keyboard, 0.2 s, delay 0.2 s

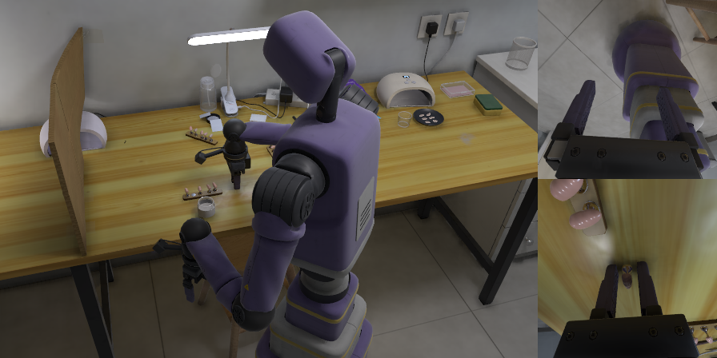R -67 983 1153, 0 100 0, -28 0 96, 21. L -134 998 792, 0 100 0, 48 0 88, 68. Camera 995, 2 64 77, 100 -3 0

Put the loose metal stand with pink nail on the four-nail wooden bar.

R> x4
